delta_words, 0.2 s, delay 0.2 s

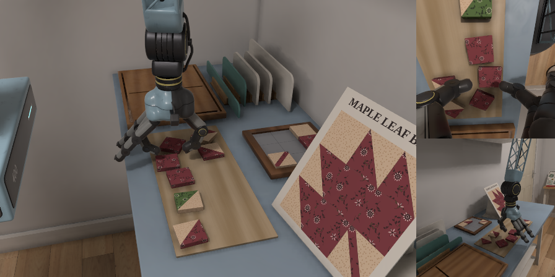R -86 548 816, -1 100 0, -99 -1 -15, 53, tips 0 -39 161, 30 124 157, 0 37 164, -30 122 160. Camera 598, 0 53 85, 100 -1 0

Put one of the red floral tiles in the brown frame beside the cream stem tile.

R left 13 down 10 near 1 tipnear 1 ccw 3 tipleft 1 close 1t500500500i500500500m500500500r500504497
